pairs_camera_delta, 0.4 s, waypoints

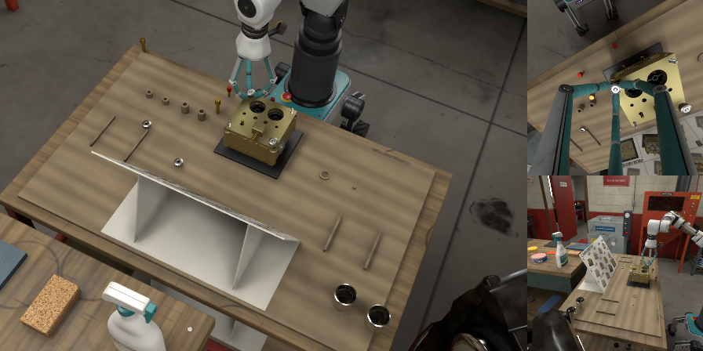R -34 -209 1498, -7 56 83, 13 83 -55, 18, tips 0 -16 199, 14 7 199, -12 9 200. Base. Camera 1250, 7 -56 -83

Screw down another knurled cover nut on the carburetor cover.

position x=+3 y=+0 z=+0 rotation rx=-0.2 ry=+1.8 rz=+2.6 grip=-15 thumb thumb_x=+0 thumb_y=+23 thumb_z=-9 index index_x=-27 index_y=-15 index_z=-12 middle middle_x=+26 middle_y=-18 middle_z=-13 | base forward=+0 left=+0 turn_left=+0.0
